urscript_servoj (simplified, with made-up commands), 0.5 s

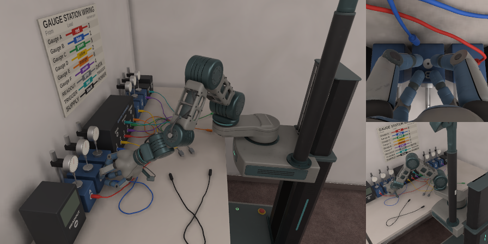R joints -10 -50 38 113 44 -4 4, 650 312 920, 81 1 -59, 41 71 57, 24, tips 0 -23 157, 22 0 158, 0 20 156, -20 0 156. Torso joints 593. Base. Camera 287 956 1566, 11 -85 -52, -99 -13 0
servoj([-0.1821, -0.8767, 0.6605, 1.9767, 0.7742, -0.0693, 0.0777])
rq_move(217)
set_thumb([0.000, -0.023, 0.157])
set_index([0.022, 0.000, 0.158])
set_middle([0.000, 0.020, 0.156])
set_ring([-0.020, 0.000, 0.156])
set_torso([0.593])
set_base([0.000, 0.000, 0.0000])

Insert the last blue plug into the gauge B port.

servoj([-0.1848, -0.8871, 0.6389, 1.9967, 0.7824, -0.0608, 0.0855])
rq_move(202)
set_thumb([0.000, -0.024, 0.158])
set_index([0.024, 0.000, 0.158])
set_middle([0.000, 0.029, 0.158])
set_ring([-0.028, 0.000, 0.158])
set_base([0.000, 0.000, -0.0004])
